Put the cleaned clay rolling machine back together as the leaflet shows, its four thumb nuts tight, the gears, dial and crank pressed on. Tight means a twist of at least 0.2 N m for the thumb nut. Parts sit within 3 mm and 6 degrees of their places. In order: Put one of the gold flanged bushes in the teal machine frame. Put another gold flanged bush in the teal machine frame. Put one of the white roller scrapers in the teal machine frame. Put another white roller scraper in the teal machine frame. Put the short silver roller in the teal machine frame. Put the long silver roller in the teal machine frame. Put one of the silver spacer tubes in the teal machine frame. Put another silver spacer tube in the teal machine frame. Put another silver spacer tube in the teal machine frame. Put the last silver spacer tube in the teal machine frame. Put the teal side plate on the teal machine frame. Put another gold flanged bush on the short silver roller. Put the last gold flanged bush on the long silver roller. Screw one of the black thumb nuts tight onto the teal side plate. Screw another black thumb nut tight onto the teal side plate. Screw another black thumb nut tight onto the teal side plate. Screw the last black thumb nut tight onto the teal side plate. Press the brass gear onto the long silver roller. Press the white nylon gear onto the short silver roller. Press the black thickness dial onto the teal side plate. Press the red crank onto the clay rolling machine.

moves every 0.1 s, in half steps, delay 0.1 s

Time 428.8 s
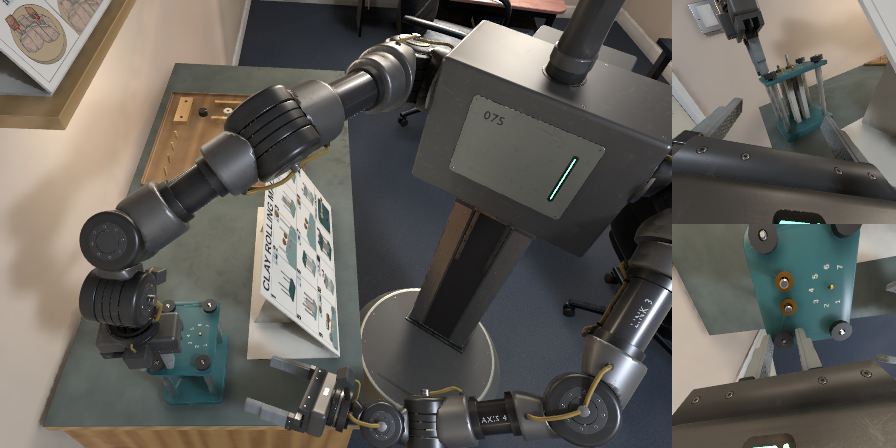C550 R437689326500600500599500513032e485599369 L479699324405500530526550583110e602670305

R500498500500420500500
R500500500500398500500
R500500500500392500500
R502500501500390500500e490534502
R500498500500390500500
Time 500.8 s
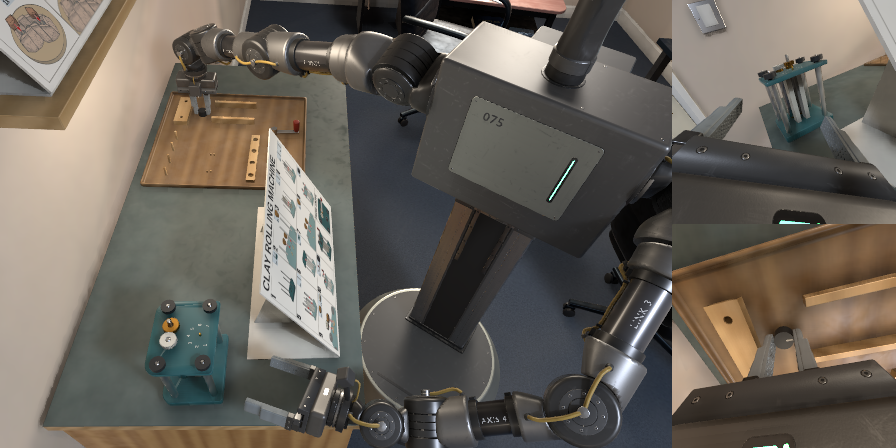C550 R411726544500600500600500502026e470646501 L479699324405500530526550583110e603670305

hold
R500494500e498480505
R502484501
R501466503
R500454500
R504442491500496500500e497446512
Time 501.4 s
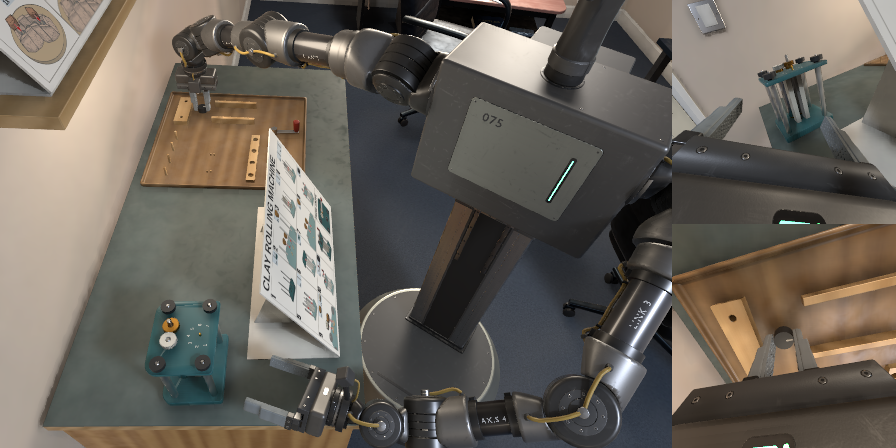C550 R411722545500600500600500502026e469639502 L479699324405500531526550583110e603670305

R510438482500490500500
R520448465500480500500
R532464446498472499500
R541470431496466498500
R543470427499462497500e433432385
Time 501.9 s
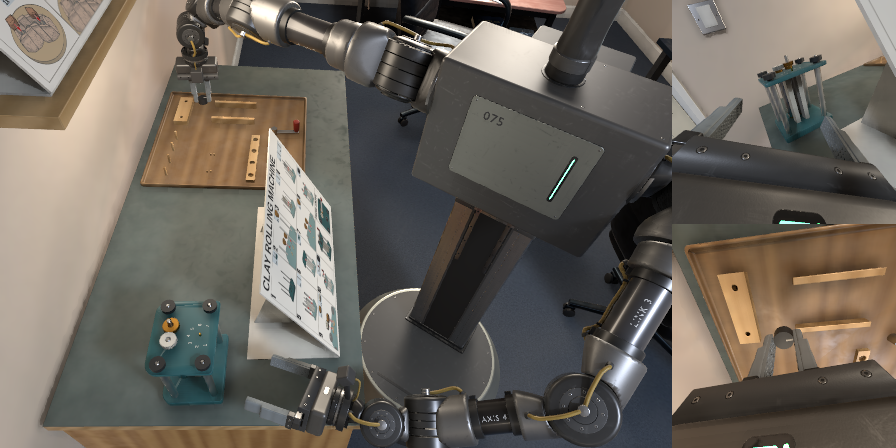C550 R416710537499600500598501518026e463622498 L479699324405500530526550582110e603670305

R542470429501460498500 Le501502498
R541470431500460500500e458462392
R541472433500460500500
R540468430500460500500
R534474428501460498500
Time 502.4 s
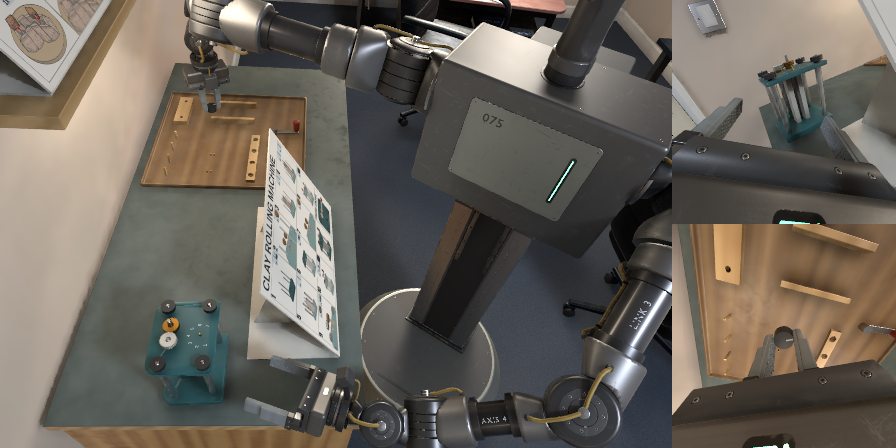C550 R426703519499600500587501550026e450610469 L479699324405500531526550582110e603670305

R524478425501460498500e487482416
R518482420501458498500
R516484420498460499500e499472423
R516484420498460499500e502468426
R516482420500460500500
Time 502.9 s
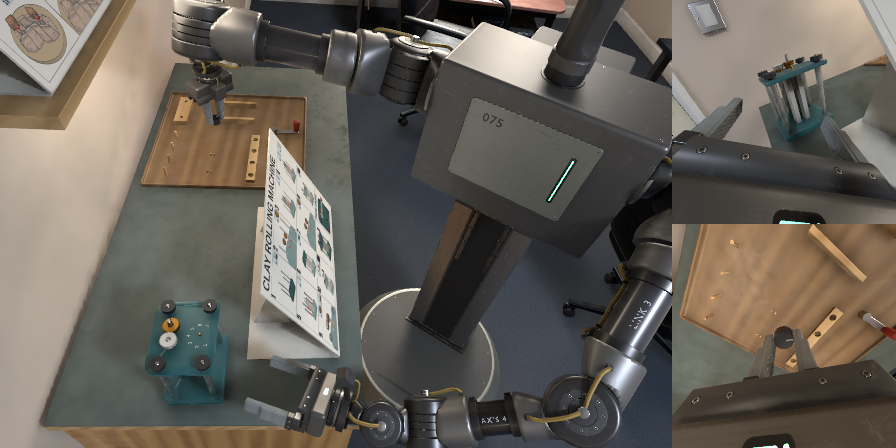C550 R432698499500600500564500577026e446605447 L479699324405500531526550583110e603670305

R514482419500460500500
R514486419500460500500
R514484419501460498500
R514484419501460498500e519484421
R514484419498462499500e525464432
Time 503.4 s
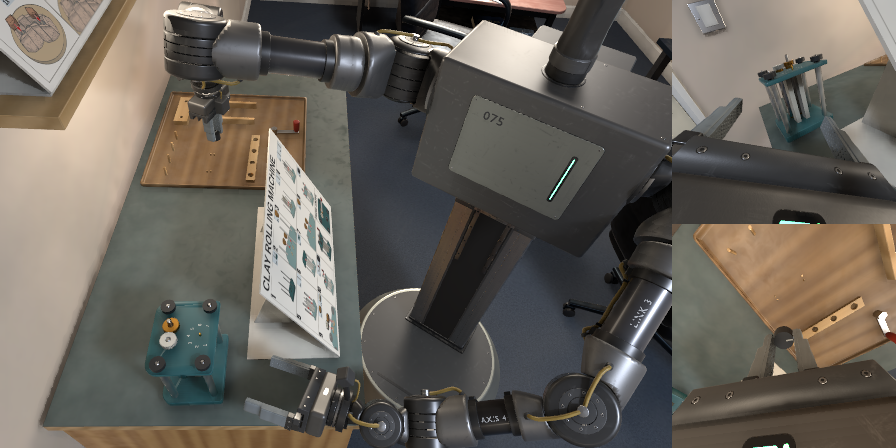C550 R436694478500600501532499595026e449601425 L479699324405500530526550583110e602670305

R516484420498462499500
R517482418500460500500e530474426
R515484417500460500500
R513486416500462500500
R514486419500462500500
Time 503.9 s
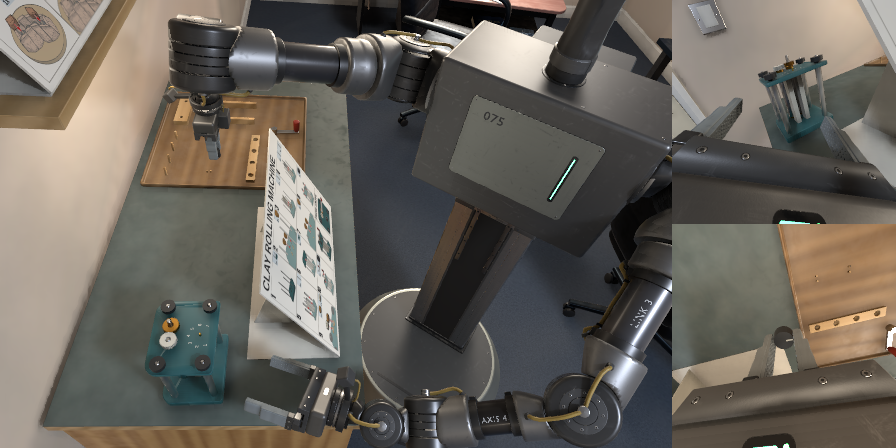C550 R440690457500600500498500600026e456594407 L479699324405500530526550583110e603670305

R514484419500462500500
R515484417500460500500
R515484417500460500500
R514484419498460499500
R513486416498460499500
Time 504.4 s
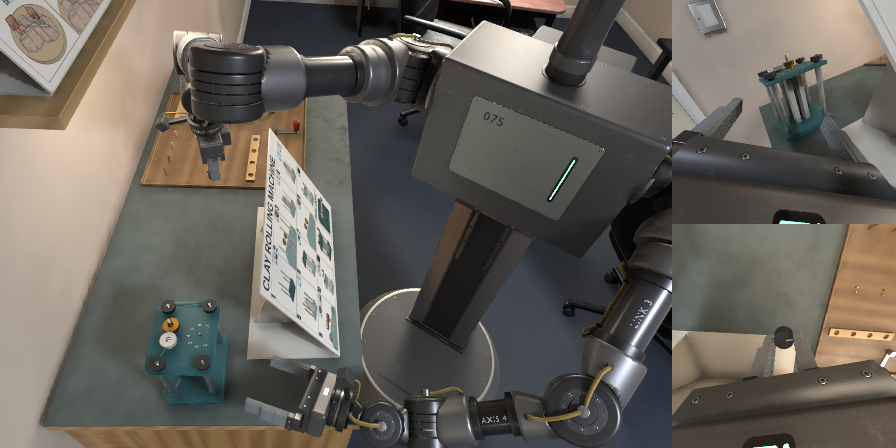C550 R443686436499600500464499593026e468592388 L479699324405500530526550583110e602670305

R511490415501460498500
R508492416500462500500
R506492417500462500500
R507492415500460500500
R507494416500462500500
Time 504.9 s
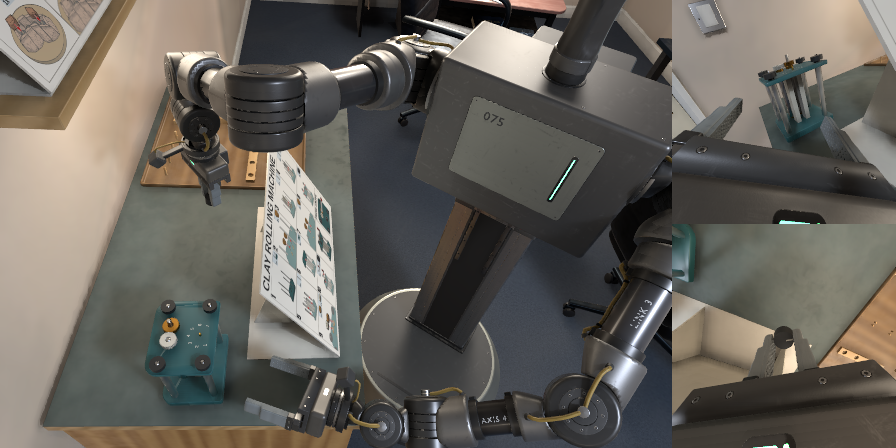C550 R446684414500600500433499575026e482591373 L479699324405500530526550583110e602670305

R507494416498462499500e552494466
R507494415498460499500e549478478
R508492416498460499500e547472483
R508490418499462502500
R508492416499460502500
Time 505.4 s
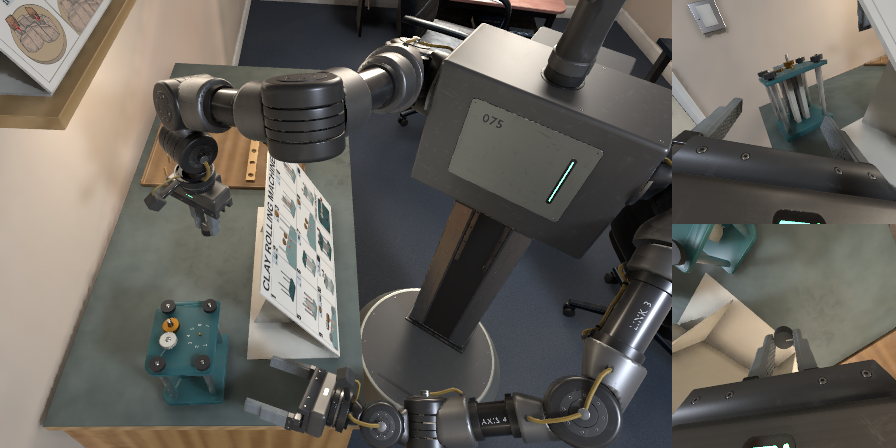C550 R448682392500600500412500547026e495588366 L479699324405500531526550583110e603671305

R507496416500460500500
R506498417500462500500
R506498417500462500500
R507496416500460500500e523500488
R507494416498460499500e517488496
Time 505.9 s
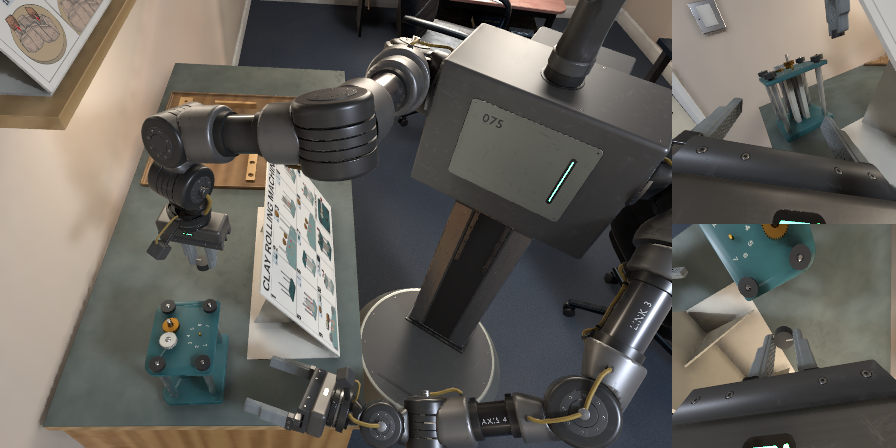C550 R449681370500600500401500514026e505590360 L479699324405500530526550583110e603671305

R507492415497466501500e511484500
R507494415497476501500
R505494415500486500500
R506498417
R504510432
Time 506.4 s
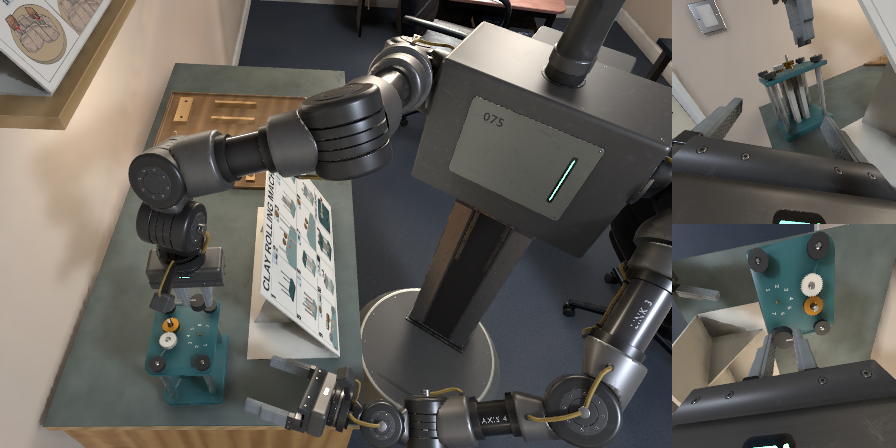C550 R451680349500600500400500491026e508588359 L479699324405500530526550583110e603670305

R503526458
R501534483
R502528496
R500516500
hold
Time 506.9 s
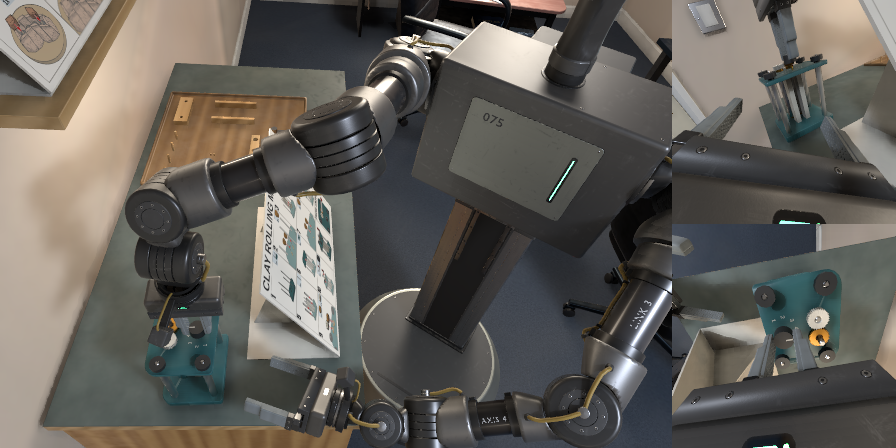C550 R451686341500600500400500491026e507593358 L479699324405500530526550583110e603670305

hold
hold
R502500501499498502500
R503502499500496500500
R503504499
hold
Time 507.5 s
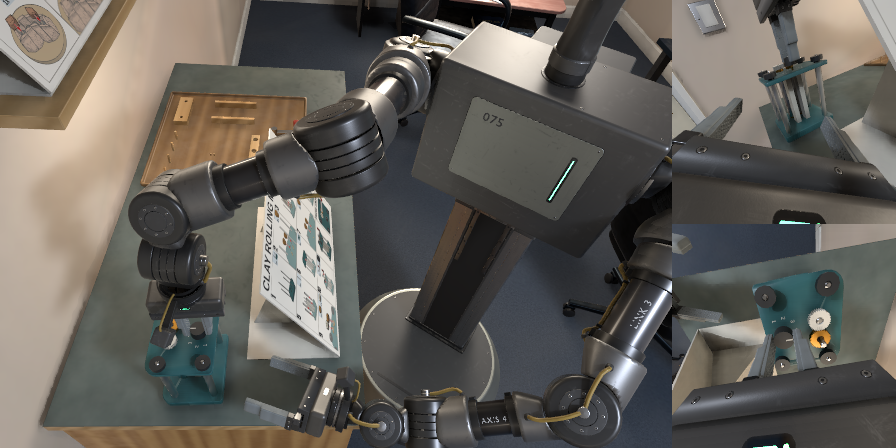C550 R452686341500600500401500490026e507594358 L479699324405500530526550583110e603670305

R500506500
R500506500
R502508501
R500506500
R500508500
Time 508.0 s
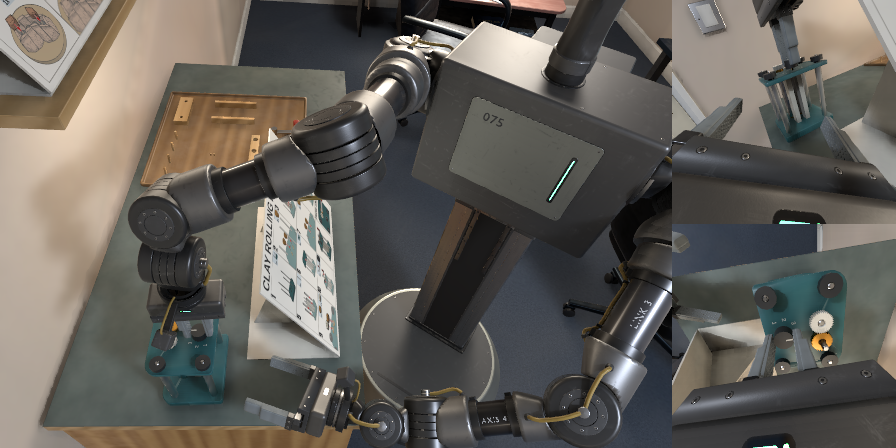C550 R452688341500600500401500489026e507595358 L479699324405500530526550583110e603670305

R500506500
hold
R502502501
hold
hold
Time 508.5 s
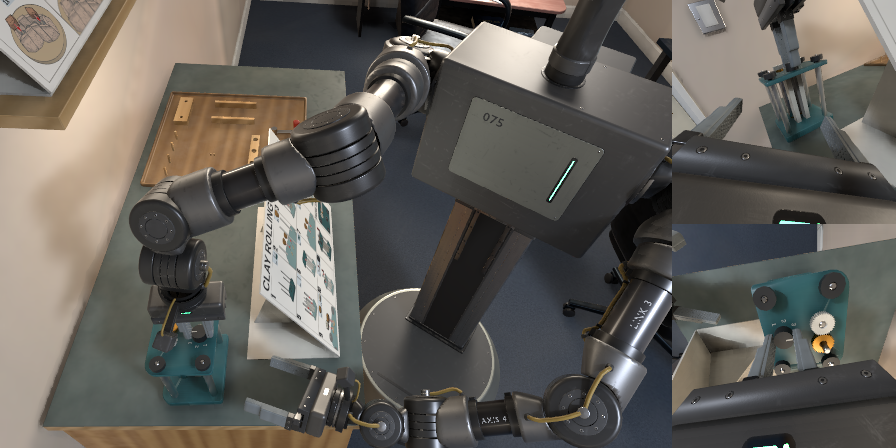C550 R452689341500600500401500489026e507596358 L479699324405500530526550583110e603670305

R500502500
hold
R500504500
R500508500
R500510500
R500512500
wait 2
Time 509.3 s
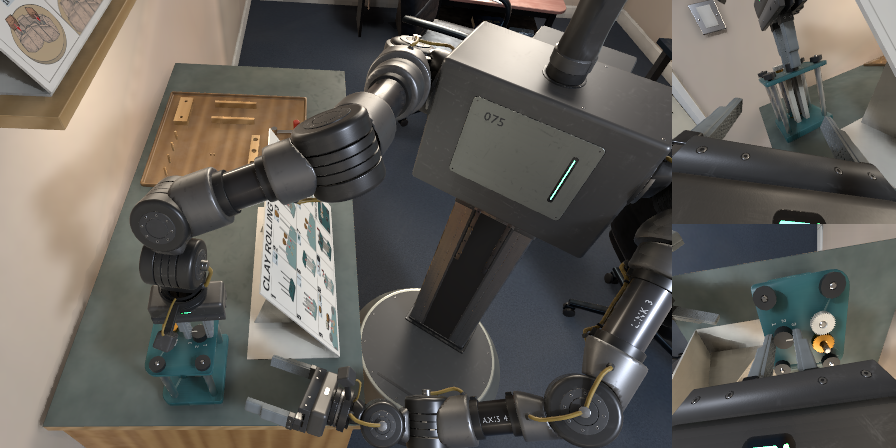C550 R452689341500600500401500489026e506596358 L479699324405500530526550582110e603670305

R500508500
R500502500
R501498498
R501494498
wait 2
R501494498499500502515
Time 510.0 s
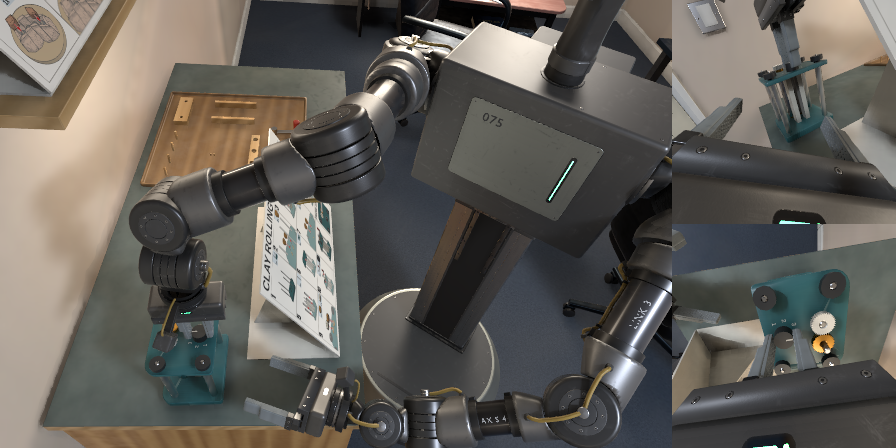C550 R452689341500600500401500489026e507596358 L479699324405500531526550583110e603670305

R500494500499500502510
hold
hold
hold
hold
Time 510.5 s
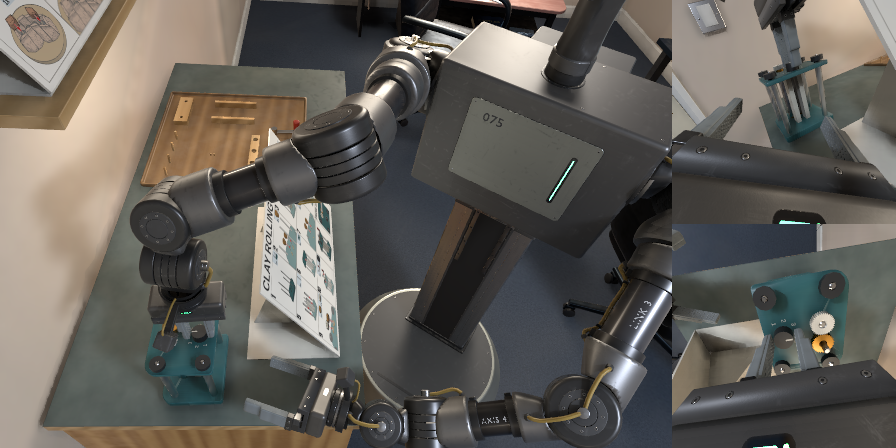C550 R452689341499600500401499489035e507596357 L479699324405500530526550583110e603670305

R502500501
hold
hold
R500492500
R502482501
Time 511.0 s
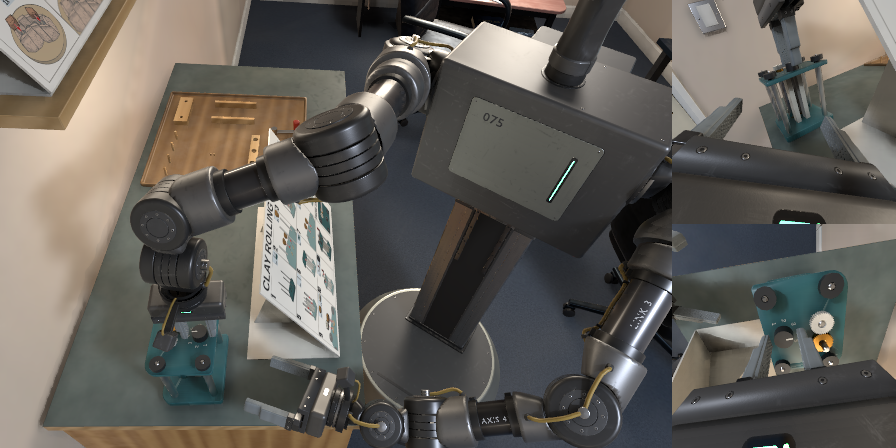C550 R452688341499600500401499489036e507595357 L479699324405500530526550583110e603670305

R501464507
R500456520500500500503
R495466550500504500500
R495488581501508498496
R492502597501514498500
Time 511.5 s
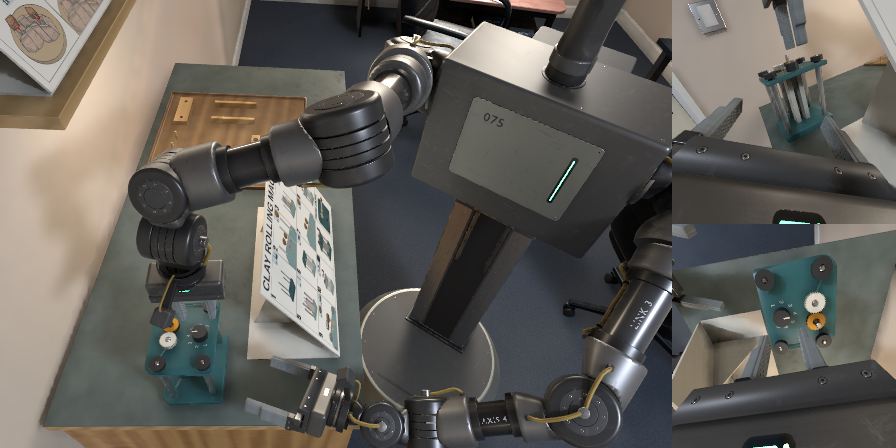C550 R451680347499600500400499491039e509590358 L479699324405500531526550583110e603670305

R493508600500520500500
R493510600500526500500
R495510601500526500500
R493508600502524501500
R491508601503524499500e463494521
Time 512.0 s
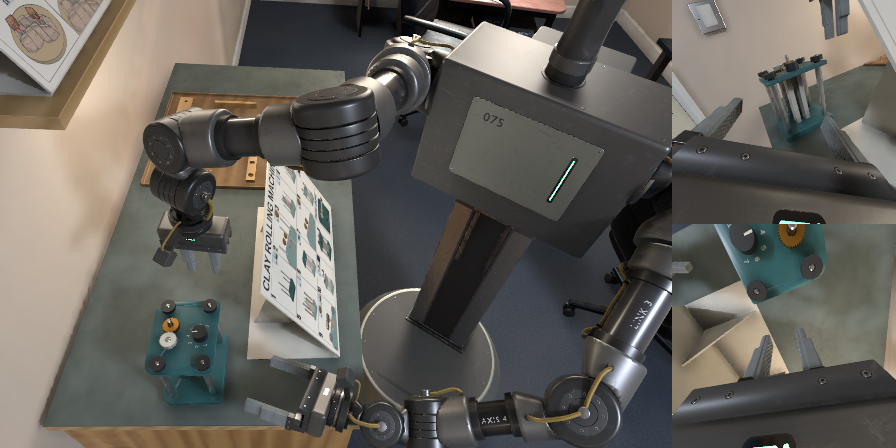C550 R450682373499600499401499510033e506589360 L479699324405500531526550583110e603670305

R491508599501526498500
R491508599500526500500
R491506599502524501500
R492508602502524501500
R493508600500526500500
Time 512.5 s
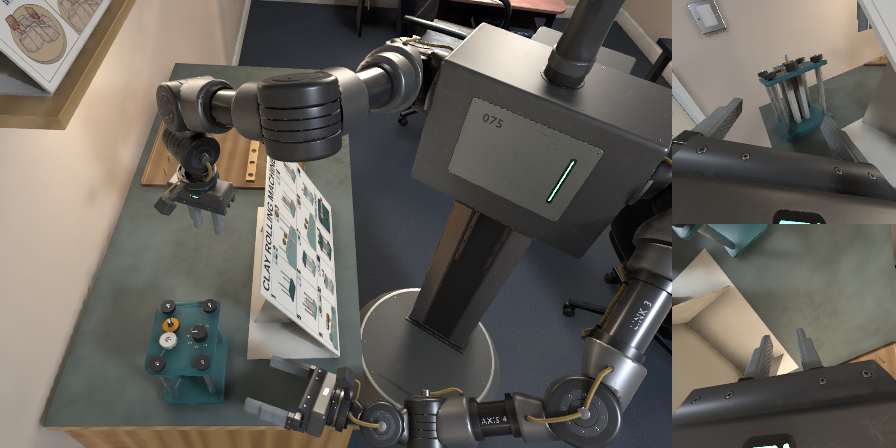C550 R447684399499600500405499532033e494589366 L479699324405500531526550583110e603670305

R492510602500526500500
R491508599501524498500
R494508598501524498500
R500510598500526500500e438500560
R504512600502526501500
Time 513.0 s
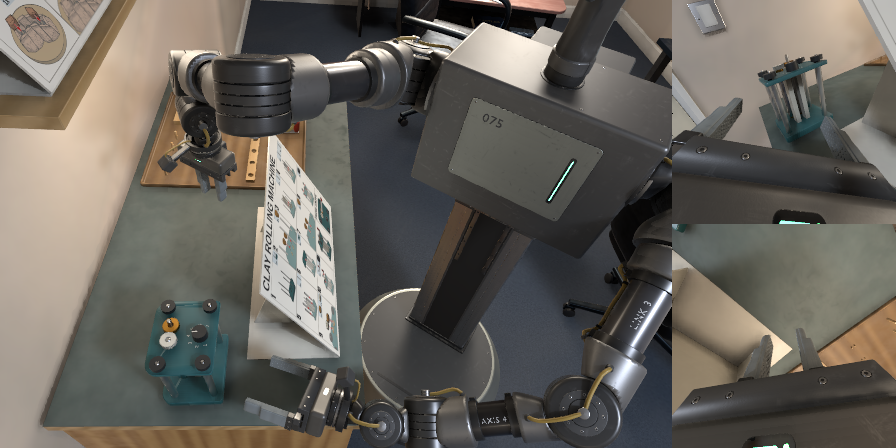C550 R445687424500600500415500552033e478590378 L479699324405500531526550583110e603671305

R508516600500524500500
R510518596500524500500
R512518597500526500500
R513518595502524501500
R514518598502524501500
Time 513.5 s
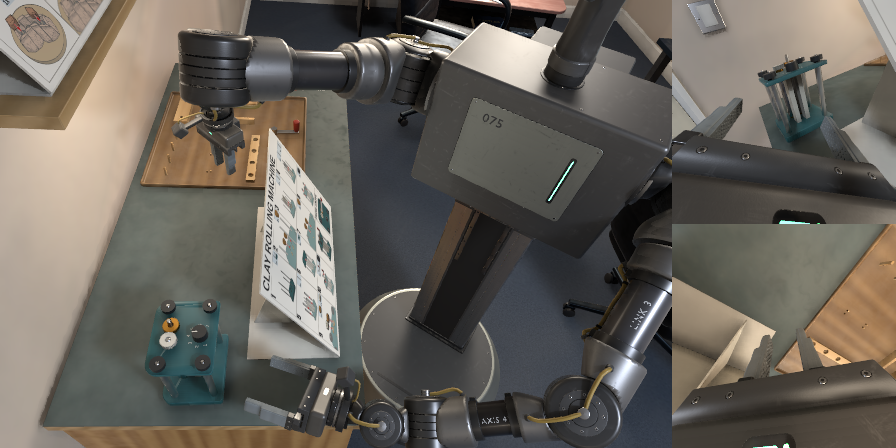C550 R447691450500600499429500570033e463593396 L479699324405500531526550583110e603671305

R512518597500524500500
R512518597500526500500
R510518596500526500500
R510518596500524500500
R512518597500524500500
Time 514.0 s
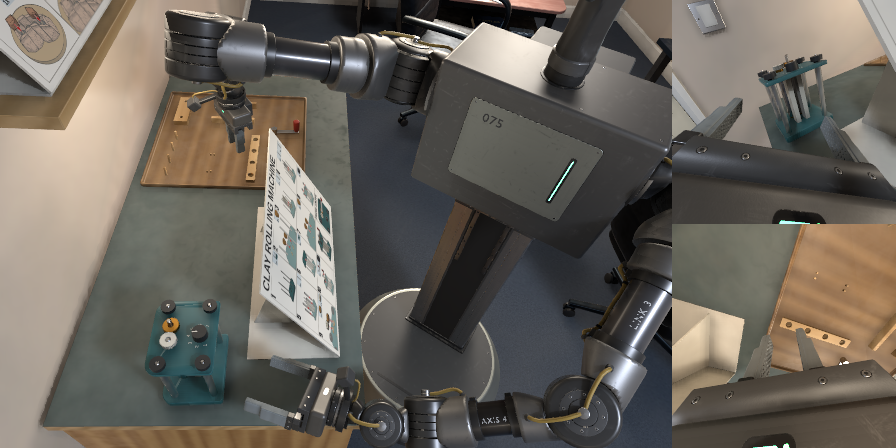C550 R450696475500600500446500584033e451598419 L479699324405500531526550583110e603671305

R514518598502526501500e482514599
R516520597502526501500
R524526594500524500500
R535530590500524500500
R542530584500524500500
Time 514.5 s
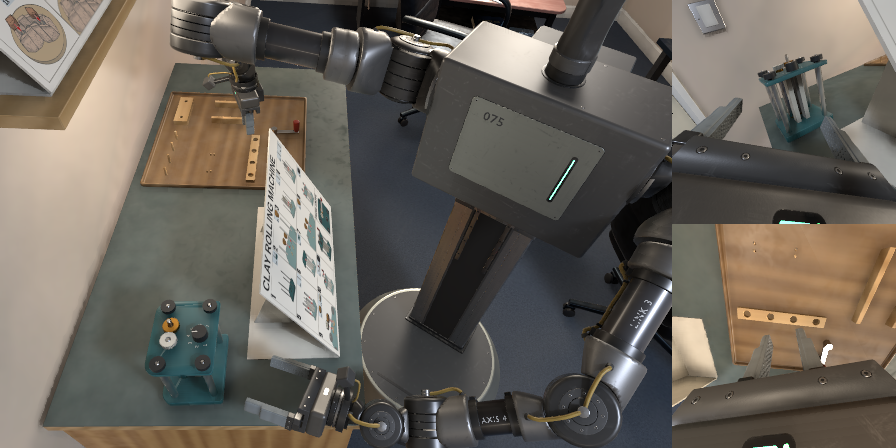C550 R455702499500600499466501594033e447602445 L479699324405500530526550583110e603670305

R546532584502526501500
R546534584502526501500
R544538583500524500500
R535550570500518500500
R527562553500512500500
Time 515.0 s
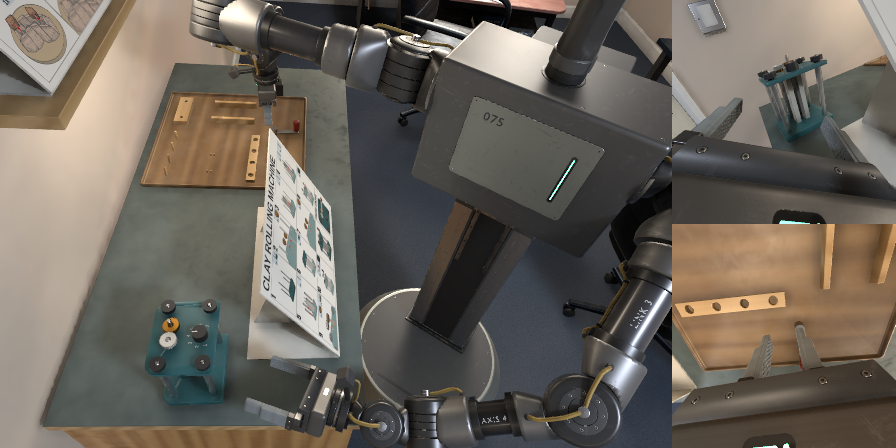C550 R466711521500600499487501599033e449610469 L479699324405500531526550583110e603670305

R513566530
R504560511
R500544500
R499526497502500501500
hold
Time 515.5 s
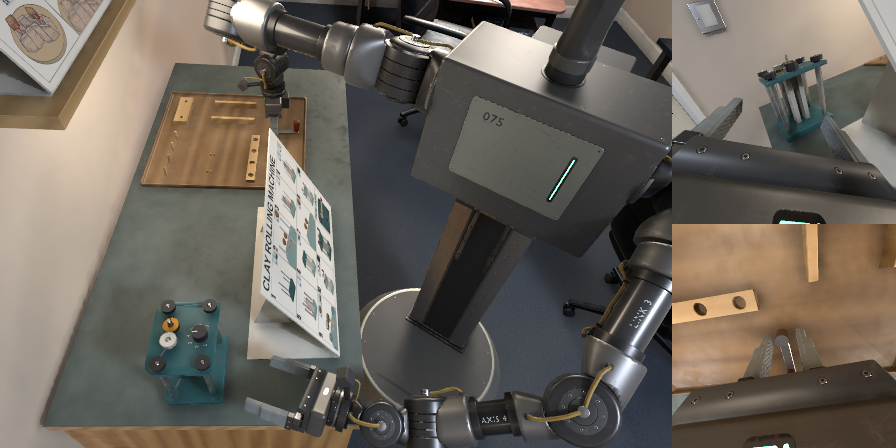C550 R468726526500600499491501600033e454615483 L479699324405500530526550583110e603670305

R501502498
hold
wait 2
R501500498500500500466
hold
hold
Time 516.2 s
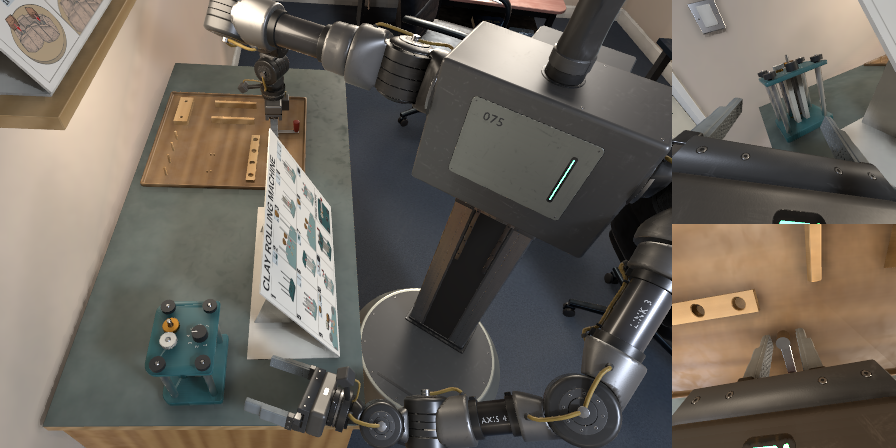C550 R468727526500600500491500600032e454616483 L479699324405500530526550583110e603670305

hold
hold
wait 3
R498492499
R498480499
R500462500
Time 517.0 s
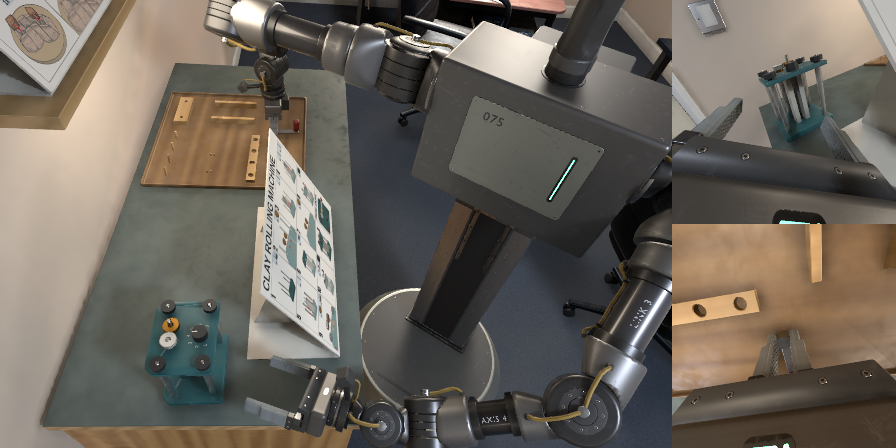C550 R468726526500600500491500600017e454616483 L479699324405500530526550583110e603670305

R501446498
R497432488500496500500
R486426472500490500500
R472438449500482500500
R463454429500476500500
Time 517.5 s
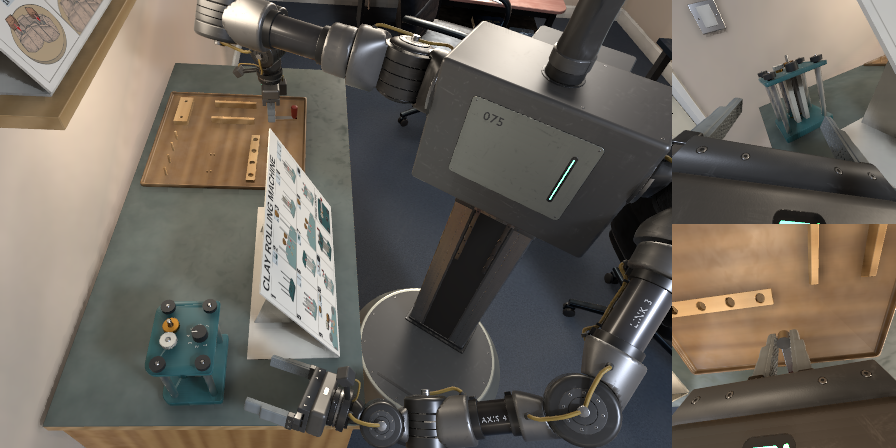C550 R466710522499600500486500599017e451611474 L479699324405500530526550583110e603670305

R457464418498472499500
R456466417499470497500
R455468419500472500500
R457468420500472500500
R460466417500472500500
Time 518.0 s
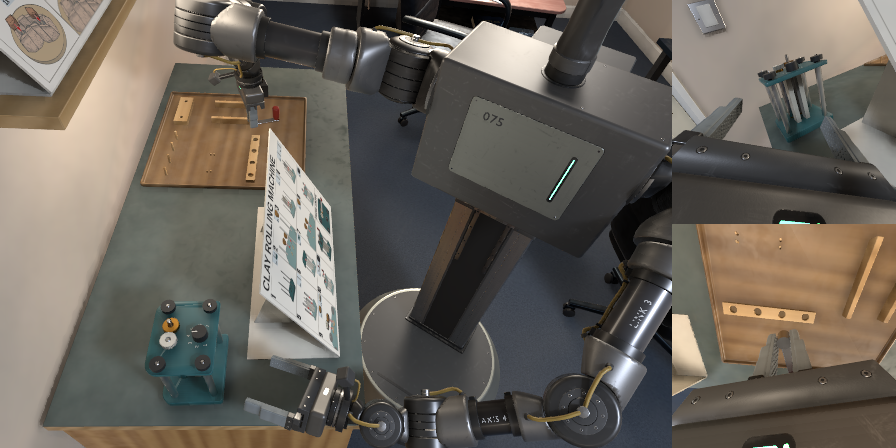C550 R455701502499600500462499593017e447605450 L479699324405500530526550583110e603670305

R466468413498470499500
R475472408500470500500
R483476405500470500500
R487478405500472500500
R488476403498472499500
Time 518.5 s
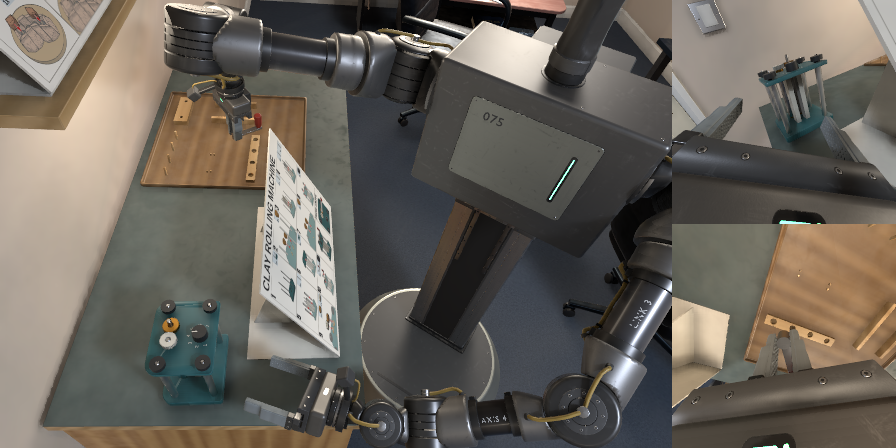C550 R448694478499600500439499579017e449599426 L479699324405500530526550583110e603670305

R490476404498472499500
R489478406500470500500
R487478405500470500500
R487478405500472500500
R487476405500472500500
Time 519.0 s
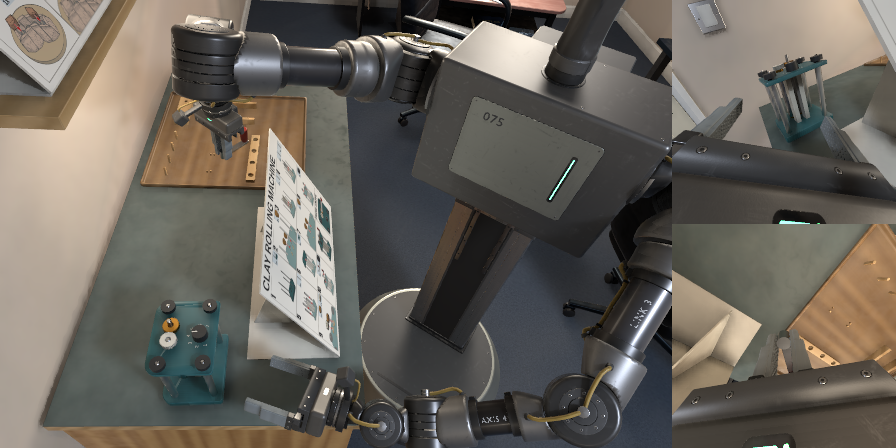C550 R445688454500600500421500561017e458594402 L479699324405500530526550583110e603670305

R486476407500470500500
R486476407500470500500
R489478406500472500500
R490482404500472500500e555482445
R493486403500472500500
